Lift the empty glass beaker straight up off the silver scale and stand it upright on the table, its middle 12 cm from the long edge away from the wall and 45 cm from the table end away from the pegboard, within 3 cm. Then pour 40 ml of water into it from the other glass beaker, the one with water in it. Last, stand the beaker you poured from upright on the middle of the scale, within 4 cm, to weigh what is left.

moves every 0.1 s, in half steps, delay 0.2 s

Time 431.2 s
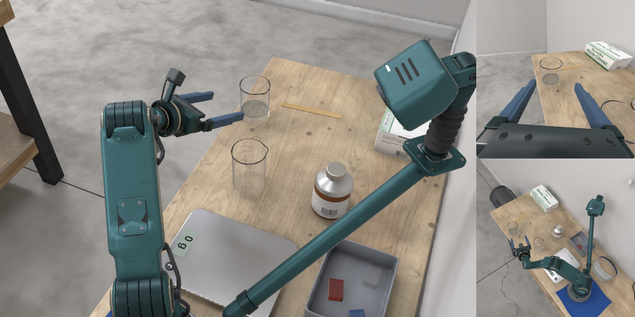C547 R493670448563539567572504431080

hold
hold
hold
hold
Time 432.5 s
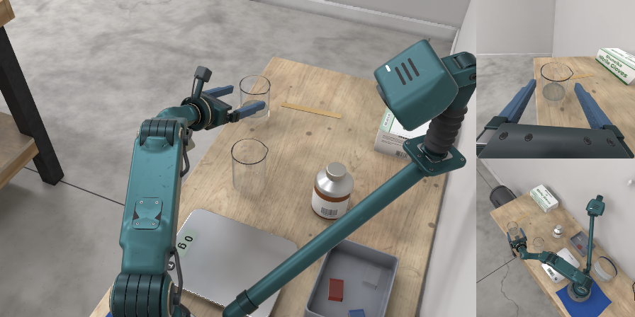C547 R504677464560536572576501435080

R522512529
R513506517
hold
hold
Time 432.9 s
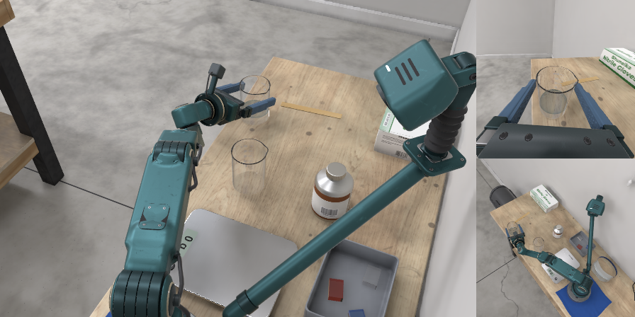C547 R510681471560536571576501435080

hold
hold
hold
R500500500500500500478
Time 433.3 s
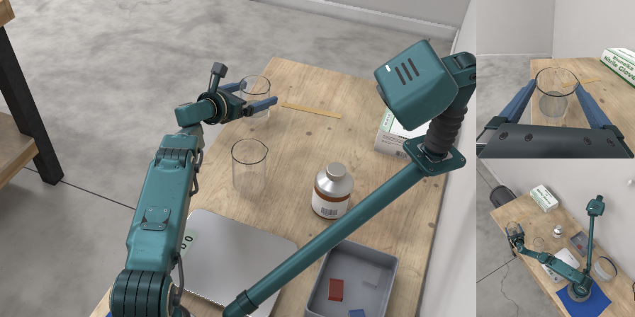C547 R511681472560536572576501435080

hold
hold
hold
R500496500
R500488500
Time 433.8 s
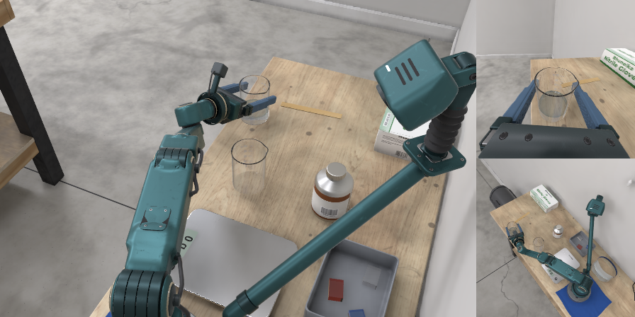C547 R511681472560536572576501435072

R498474500
R500454500
R498446500
R500450500
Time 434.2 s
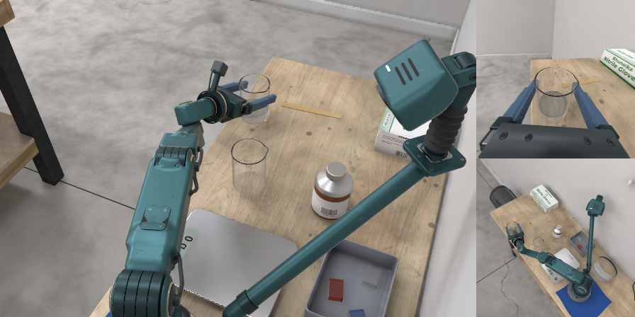C547 R511679472560536571576501435072

R500464500
R500480500
hold
hold
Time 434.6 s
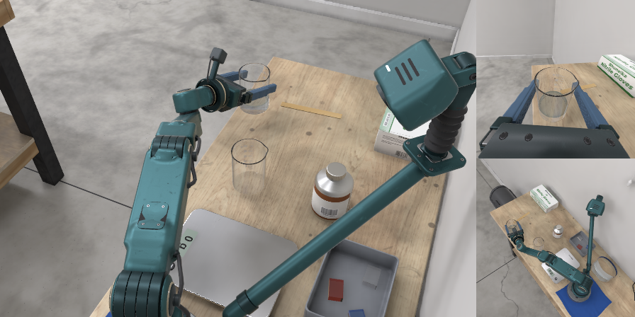C547 R511672472560536571576501435072

hold
R500490496500502500500
R499482490500506500500
R498464476500514500500
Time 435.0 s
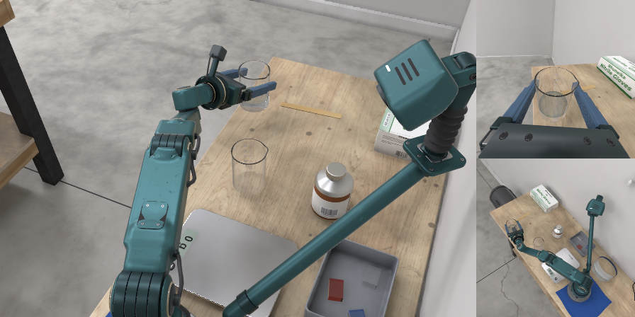C547 R511671472560536571576501435072

R495450460502520500500
R492442446508528503500
R490444439515532509500
R488454441523532514500
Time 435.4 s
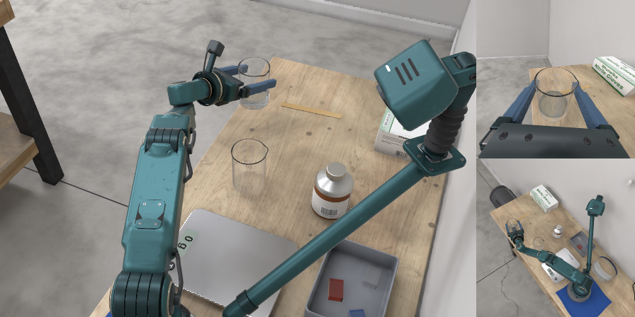C547 R510666469564536568572501431072

R490466445529528516500
R493476448535526516500
R495484452537524516500
R495490452539522515500
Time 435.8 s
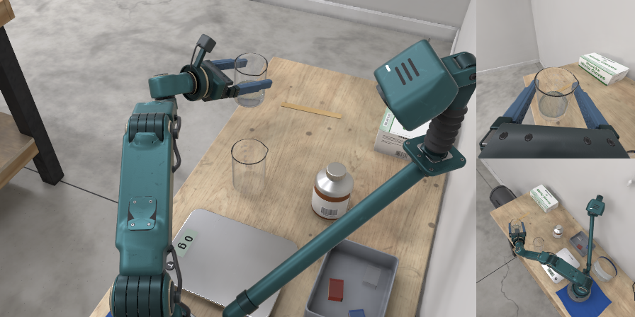C547 R508658460573533560559513421072

R495494452541522515500
R495496450541520513500
R495500448541520513500
R496502446541520511500
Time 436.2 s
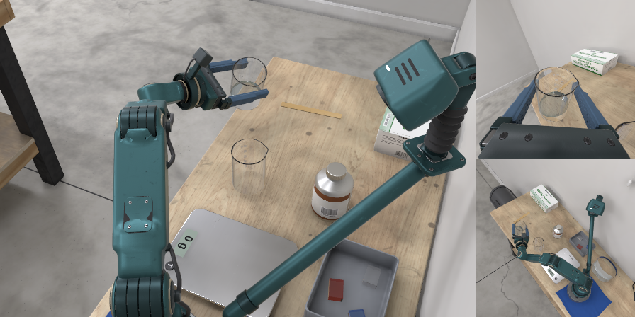C547 R507657453577527557547536419072

R498506444541520509500
R500508446543520509500
R501508448543520509500
R499506452543518507500
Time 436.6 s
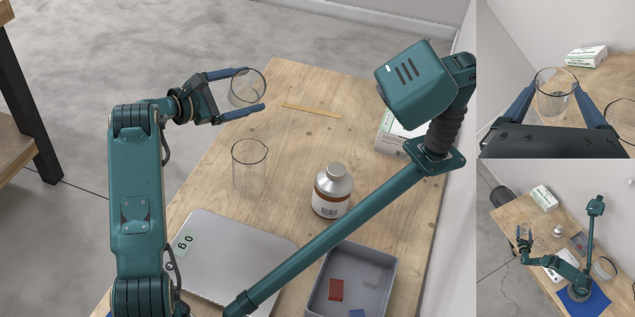C547 R506657445582520554535556425072

R499504458540516505500
R498502468534512504500
R501500478526508504500
hold
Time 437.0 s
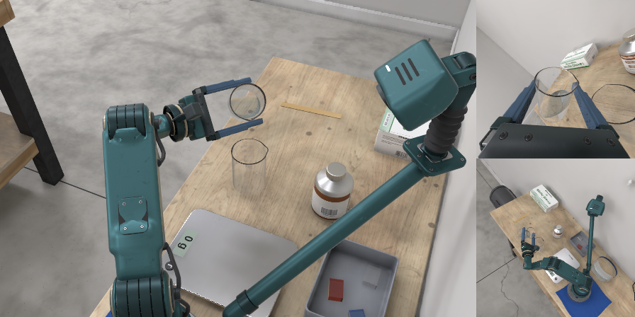C547 R506658437586511549525574438072

hold
R500500498502502500500
hold
hold
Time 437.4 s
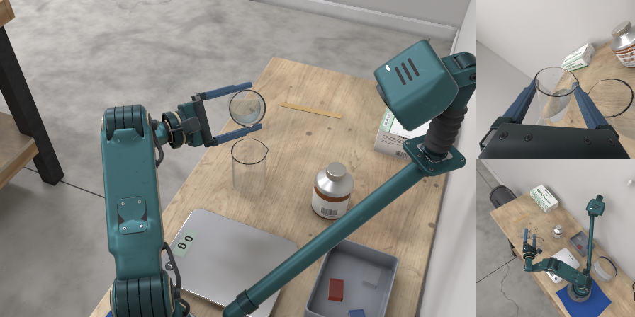C547 R506658435588508547522581446072

hold
hold
hold
hold
